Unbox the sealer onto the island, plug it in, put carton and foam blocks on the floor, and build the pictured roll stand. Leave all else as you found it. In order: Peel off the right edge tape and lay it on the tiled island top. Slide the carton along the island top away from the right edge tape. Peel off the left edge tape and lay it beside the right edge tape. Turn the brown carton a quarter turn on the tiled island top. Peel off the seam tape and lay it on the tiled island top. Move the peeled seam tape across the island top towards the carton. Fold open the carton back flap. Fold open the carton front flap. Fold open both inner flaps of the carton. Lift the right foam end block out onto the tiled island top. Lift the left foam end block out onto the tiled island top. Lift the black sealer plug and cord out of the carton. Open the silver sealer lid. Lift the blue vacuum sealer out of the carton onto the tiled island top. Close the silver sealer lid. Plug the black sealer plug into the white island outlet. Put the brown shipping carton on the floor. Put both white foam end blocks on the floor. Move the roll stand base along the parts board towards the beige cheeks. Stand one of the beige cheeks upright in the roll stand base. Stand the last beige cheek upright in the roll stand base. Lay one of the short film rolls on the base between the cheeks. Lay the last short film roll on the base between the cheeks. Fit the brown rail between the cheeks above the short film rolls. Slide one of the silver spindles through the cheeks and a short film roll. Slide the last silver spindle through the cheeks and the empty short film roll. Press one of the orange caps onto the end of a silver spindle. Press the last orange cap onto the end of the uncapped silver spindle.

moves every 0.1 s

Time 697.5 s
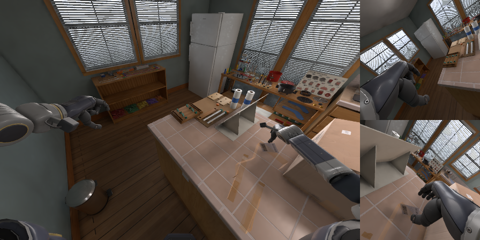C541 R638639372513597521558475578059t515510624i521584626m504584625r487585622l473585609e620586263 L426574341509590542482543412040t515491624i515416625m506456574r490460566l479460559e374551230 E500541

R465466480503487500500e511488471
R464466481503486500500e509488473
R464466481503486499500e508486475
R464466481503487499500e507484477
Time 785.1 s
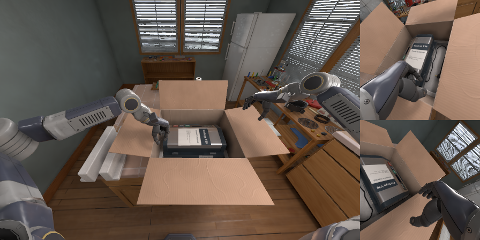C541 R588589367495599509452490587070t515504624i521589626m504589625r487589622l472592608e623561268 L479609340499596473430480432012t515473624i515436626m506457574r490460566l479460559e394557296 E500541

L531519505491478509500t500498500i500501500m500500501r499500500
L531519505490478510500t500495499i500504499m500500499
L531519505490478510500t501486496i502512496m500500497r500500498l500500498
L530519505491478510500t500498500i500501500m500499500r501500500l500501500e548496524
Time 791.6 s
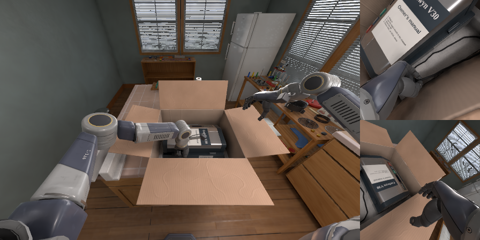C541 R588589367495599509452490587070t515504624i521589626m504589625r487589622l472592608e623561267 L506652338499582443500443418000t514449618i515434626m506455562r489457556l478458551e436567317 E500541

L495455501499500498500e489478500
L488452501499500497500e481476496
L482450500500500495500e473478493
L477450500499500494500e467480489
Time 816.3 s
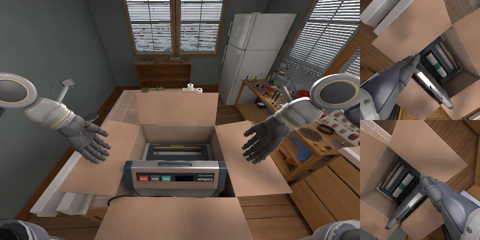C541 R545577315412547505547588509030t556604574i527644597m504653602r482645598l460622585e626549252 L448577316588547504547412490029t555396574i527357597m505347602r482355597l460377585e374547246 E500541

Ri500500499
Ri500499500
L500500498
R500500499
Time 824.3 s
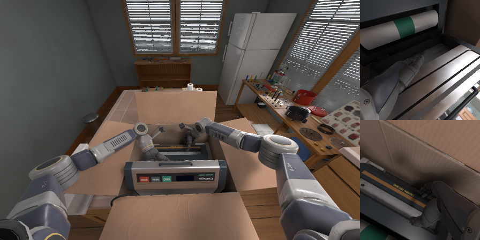C541 R511661371475591467492532594068t515504624i521589625m504585626r488590621l472592608e579585308 L485628308546490412478403499000t564404579i523412605m505413611r486418606l468425592e403595294 E500541

R503497515m499515498 L500489487i500515498m500505499r501507499l499511498
R504497514m498517498 L500490488i499516498r500507499l499512498
Rm498517497 Li499517498m500505500r500507499l499512497
Rm498518497 Li499517497r500507499l499513497
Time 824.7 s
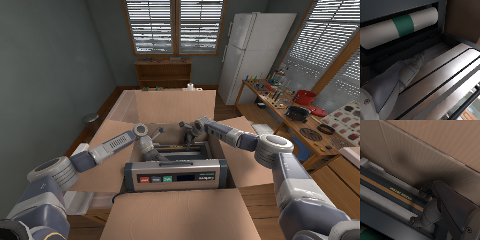C541 R511661374476591467491532594068t515504624i521589625m505585626r488590621l472592608e577586309 L485628307546491412477403498000t564404579i524414605m505416611r487421606l469428591e403595293 E500541

Rm498519496 Li499518497
Rm497520496 Ll499512497
Rm497520496 Li499517496
Rm497520496 Li499517496
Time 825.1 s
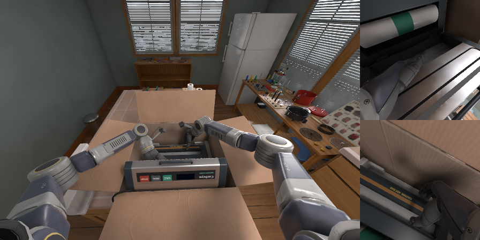C541 R511661374476591467491532594069t515504624i521589625m505587626r488590621l472592608e577586309 L485628307546491412477403498000t564404579i523417605m505419611r487424605l468431591e403595293 E500541

Lm500498500r499502500l499510496
Rm497519496 Li499517496r499501500
R505499506 Lm500498500
R503504504499499500500m496519495 L500489492r500500501
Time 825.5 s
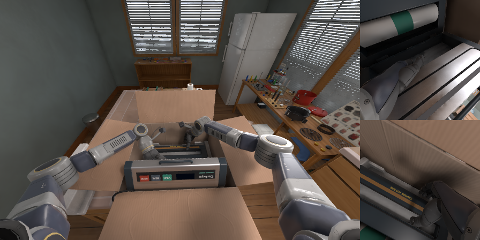C541 R511661374475591467491532594070t515504624i521589625m504589625r488590621l472592608e577586309 L485628307546491412477403498000t564404579i523418605m505417611r487425605l468432591e403595293 E500541

R503509502 Lr500499501
R502511502498499500500 Li500517495r500498501l499510497
R503512503497499500500
R503511504m499512497 Lr499497502
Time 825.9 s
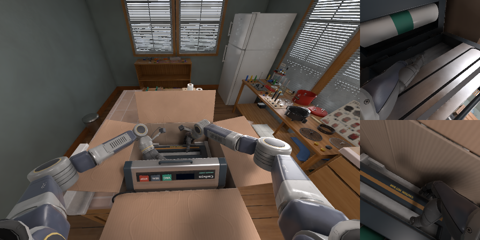C541 R510666373476591467490531594072t515504624i521589625m502594624r488590621l472592608e577589308 L485628307546491412477403499000t564404579i523419605m505416611r487425605l467432591e402595293 E500541

R503511504m500511498 Li499517495l500509497
R502511504m501510498 Lr499496502
R502510504m501508498 Lr499495502
R502510504t500501500i500499500m501509498r500499500l500499501 Li500518495
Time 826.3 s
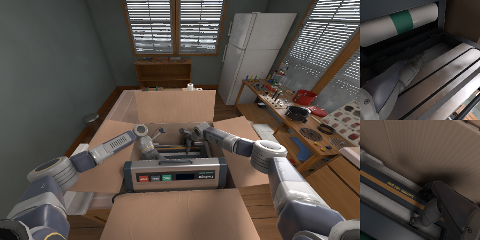C541 R511671373476591467490532594073t515504624i521589625m503595624r488590621l472592608e575592307 L485628306546490412477403499000t564404579i522419605m505416611r487424605l466432591e402595293 E500541

R502507504498499500500t500510500i500491500m500494501r500491500l500488501 Lr499495502
Rt499513500i500488500m500488501r500488500l500486501
Ri500488500m500488500r500488500l500489500 Lr500495502
R501501499i500502500m500488500r500488500l500492499 Ll500509497
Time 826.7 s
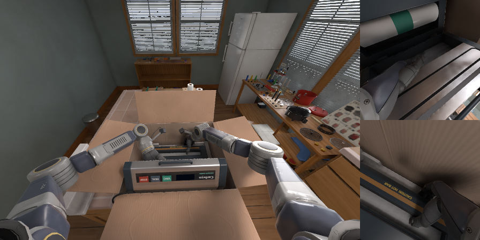C541 R511673374476591466489533594064t517503624i521581625m504583626r488580622l472579610e573593307 L485628306546490412477403499000t564404579i523419605m505416611r487423605l466432591e402595292 E500541

Rt498514500m500488500r500501500l500496500 Lr500495502
Rt499517500i500493499m500498499r500498500l500501500
Rt501540494i500478496m500494497r500495499 Lr499496502l500509496
Rt503559482i499469492m501487495r500493499
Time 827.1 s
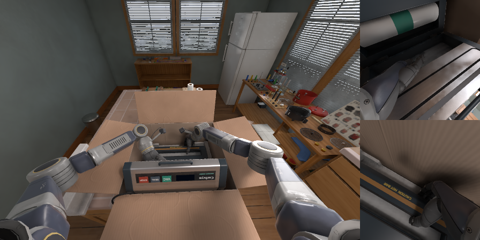C541 R511673373476591465489534594059t517504624i521578625m504579625r488577622l472576609e573593307 L485628305546490412478403500000t564404579i523419605m505416611r487421605l465433591e402595291 E500541

Rt503561480i499471492m501485496r500492498 Ll499509496
Rt503561478i499468491m500482495l500498500 Li500517494r499497503
Rr501491498l500497500
Rt503560478i499467490m500481495
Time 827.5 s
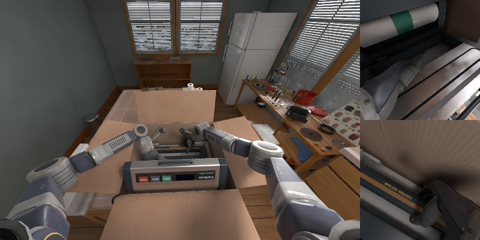C541 R511673373476591465488533594056t517507624i521578625m504579625r487578622l472575609e573593307 L485628305546490412477403499000t564404579i523420605m505416611r487422605l463434591e402595292 E500541

Ri500466490l501497500 Ll500507497
hold
Ll501507497
Li500516493
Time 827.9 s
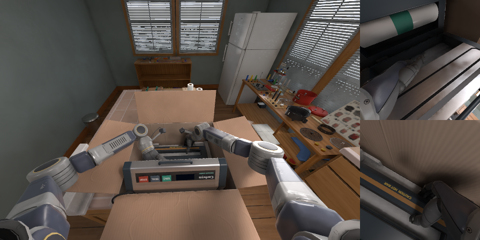C541 R511673373476591465489533594056t518507624i522578625m504578625r488578622l473574609e573593307 L485628305545490411477403499000t564404579i523420605m505416611r487422606l462434591e402595292 E500541

hold
Lr499496503
Li501515493
Ll501506497
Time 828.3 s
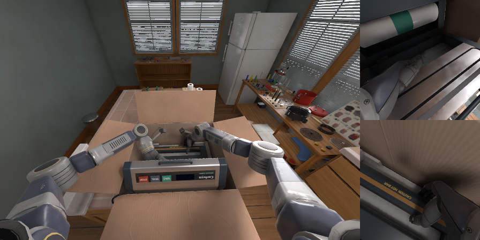C541 R511673373476591465489533594056t518507624i522578625m504578625r488578622l473574609e573593307 L485628305545490411477403499000t564404579i523420605m505416611r487422606l462434591e402595292 E500541

hold
hold
hold
Lr498496503
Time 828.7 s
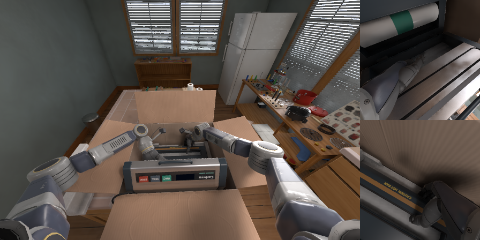C541 R511673373476591465489533594056t518507624i522578625m504578625r488578622l473574609e573593307 L485628305545490411478403499000t564404579i523420605m505416611r487422606l462434591e402595292 E500541

R500501497
R500497498e496496502 L501487494
R500490499 L501484494
R500483501 L501481493i500515493
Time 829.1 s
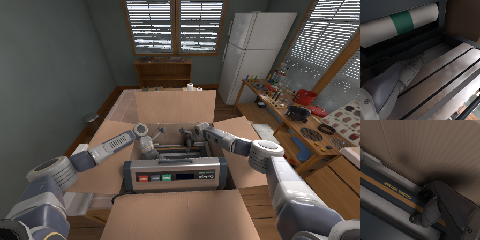C541 R511673373477591465489533594056t518508624i522578626m504579626r488578622l473574609e574592306 L485627305545490411478403499000t564404579i523420605m505416611r487422606l462434591e402595291 E500541

R500475502 L500479492l501506498
R501467502m501481494r500492499 L500474490
R501462501 L501469489i500514494r497495503e496486504
R502460502 L502466489
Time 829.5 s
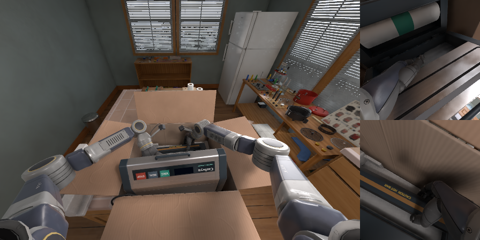C542 R511666372477591465488533594054t517509624i523577626m504578626r487578622l473575609e577588306 L485621305545490411477403499000t564404579i524422603m505416611r487422606l461433591e401592291 E500541

R502459503 L501466490i500512496
R502456504e502479506 L501463492
R502453504e503476506 L501459492i499510498l503509496
R503451503 L501457492r499496503
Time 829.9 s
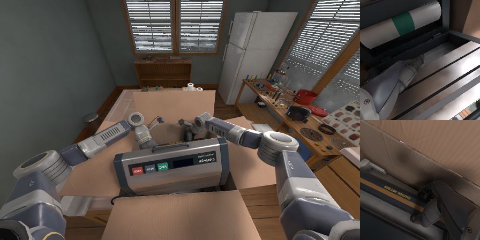C541 R511654372478591465488533594053t516509624i523577626m504578626r487578622l473576609e580582307 L485609305546490412477403499000t564404579i523422603m505416611r486421606l460432592e399587292 E500541

R503450503 L500457491i499510498l503510496
R502450503 L501457491i500509499l503510495e499477508
R502450503 L501457491r500497503
R503450503 L500457491l503510495
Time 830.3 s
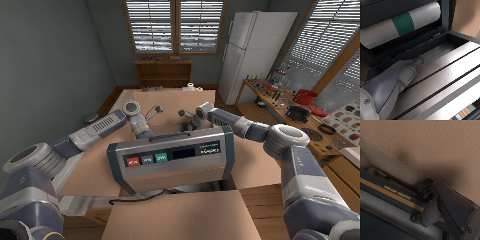C541 R511639372477591466489532594053t516509624i523577626m504578626r487578622l473576609e582575308 L485594305546490412477403499000t564404579i523422604m505416611r486421606l460432592e398580294 E500541

R503451503e496477505 L500458491i500508499l503510494
R502451503e496475504 L501458491r500496503l502511494
R502450503 L501457491i499507500
R503450502 L500457491i499506500r501496503l503510494
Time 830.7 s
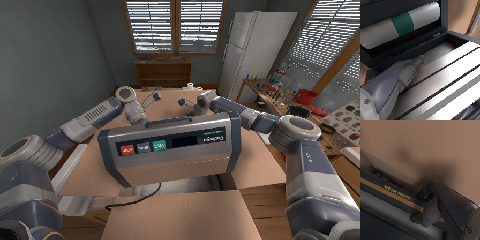C541 R511624372477591466489532594053t516509624i523577626m504578626r487578622l473576609e583566308 L485579305546490412476403499000t564404579i523423604m505416611r486422606l459434591e398573296 E500541

R503450501 L500457490i499505500l504510495e504474507
R503451500 L501458489i500504500l504510495e506473508
R503451501 L501458490e507475508
R503457501 L500463491i500503499e506478507
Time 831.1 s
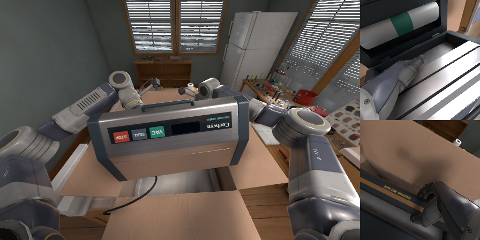C541 R511610373477591467489532594053t516509624i523577626m504578626r487578622l473576609e584560309 L485565305546490412476403499000t564404579i523423605m505416611r487422606l459434591e399566297 E500541

R503463501 L500470491i500502499
R503473501 L500479491l503511494
R503480501 Li500501499r499496502
hold
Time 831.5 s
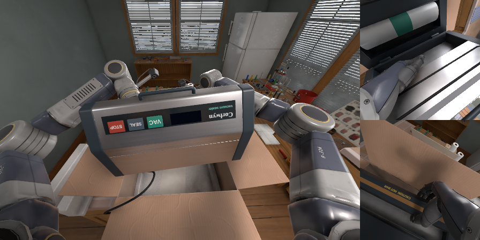C541 R510603373477591467489531594053t516509624i523577626m504578626r487578622l473576609e583557309 L485559305545490412475403498000t564404579i523423604m505416611r487422606l459435590e399562298 E500541

Li501500500l504510495
Li501499500l505510495
hold
Li500499500r499496503l504511495
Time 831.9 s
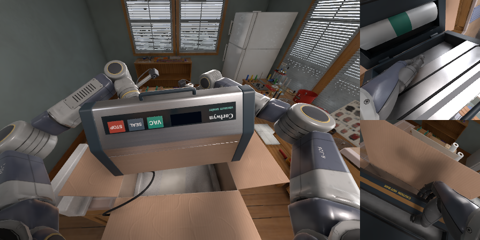C541 R510603373477592467489531594053t516509624i523577626m504578626r487578622l473575609e583557308 L485559305545489411474403499000t564404579i524421604m505416611r487421605l459435590e399563298 E500541

Li500499501
hold
hold
Ll505511495
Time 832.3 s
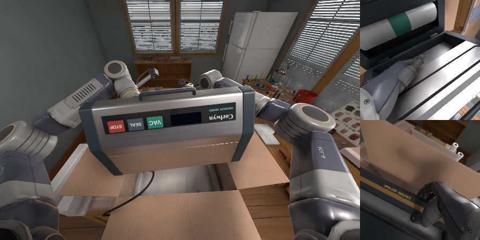C541 R510603373477592467489531594053t516509624i523577626m504578626r487578622l473575609e583557308 L485559305545489411474403498000t564404579i524420605m505416611r486422605l458436590e399563298 E500541

L500491490498500505500r500495504 B495504501
B484510502
B473518503
B463525505
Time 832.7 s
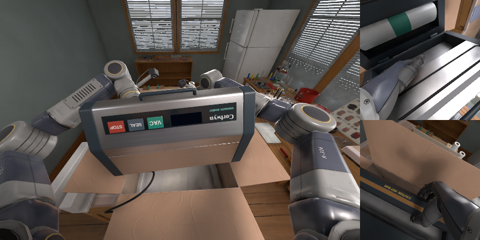C542 R510604371476591467489532594053t516509624i523577626m504578626r487578622l473575609e581556305 L485559304545489411474403499000t564404579i524420605m505416611r487422605l458436590e397563294 E500541

Ll505512495 B456530507
B451532507
B450533507
Ll504512495 B453532506
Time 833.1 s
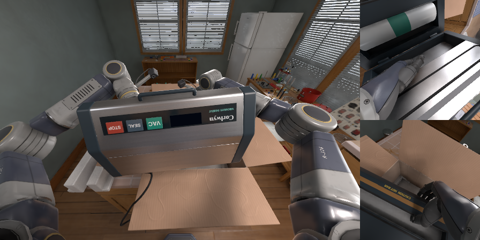C541 R510603372477592468489531595053t516509624i523577626m504578626r487578622l473575609e585557309 L485558304545489411474404498000t564404579i524420605m505416611r487422606l458436591e400563299 E500541

B459528506
L506493499 B467522505
B477515503
B488508501
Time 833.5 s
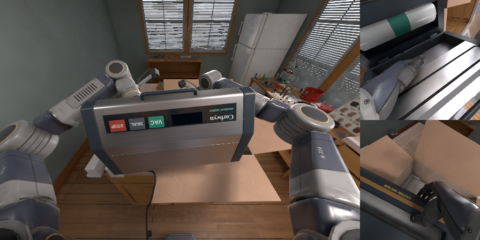C541 R511603374477592468489531595053t516509624i523577626m504578626r487578622l473575609e585557310 L486559306545489411474404498000t564404579i524420605m505416611r487421606l458436591e402563300 E500541

B497504500
Ll505512494 B500506500
B500512499
B500520499
